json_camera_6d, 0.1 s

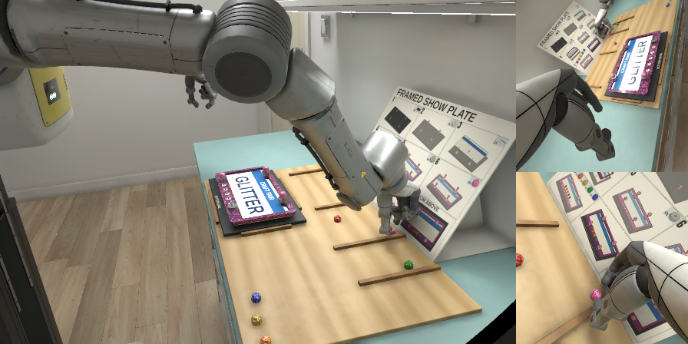R 295 121 876, 7 92 39, 68 -33 65, 14, tips 16 29 122, 18 72 123, 7 47 80, -11 44 71. L -175 -204 1255, 6 92 39, -84 -16 52, 18, tips 16 -27 122, 17 -75 124, 7 -47 80, -11 -43 72. Base. Camera 500, -7 -92 -39
{"right": {"position": [0.295, 0.121, 0.876], "rotation": [-0.731, -0.220, 0.646, 0.679, -0.333, 0.655], "gripper": 0.014, "thumb": [0.016, 0.029, 0.122], "index": [0.018, 0.072, 0.123], "middle": [0.007, 0.047, 0.080], "ring": [-0.011, 0.044, 0.071]}, "left": {"position": [-0.175, -0.204, 1.255], "rotation": [-0.541, 0.360, -0.761, -0.839, -0.162, 0.520], "gripper": 0.018, "thumb": [0.016, -0.027, 0.122], "index": [0.017, -0.075, 0.124], "middle": [0.007, -0.047, 0.080], "ring": [-0.011, -0.043, 0.072]}, "base": [0.000, 0.000, 0.000]}

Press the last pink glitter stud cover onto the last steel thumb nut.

{"right": {"position": [0.296, 0.129, 0.879], "rotation": [-0.731, -0.218, 0.647, 0.679, -0.334, 0.654], "gripper": 0.014, "thumb": [0.016, 0.029, 0.123], "index": [0.017, 0.072, 0.123], "middle": [0.007, 0.047, 0.080], "ring": [-0.011, 0.044, 0.070]}, "left": {"position": [-0.175, -0.204, 1.255], "rotation": [-0.541, 0.360, -0.760, -0.839, -0.162, 0.520], "gripper": 0.018, "thumb": [0.015, -0.027, 0.122], "index": [0.017, -0.074, 0.124], "middle": [0.006, -0.047, 0.081], "ring": [-0.011, -0.043, 0.072]}, "base": [0.000, 0.000, 0.000]}
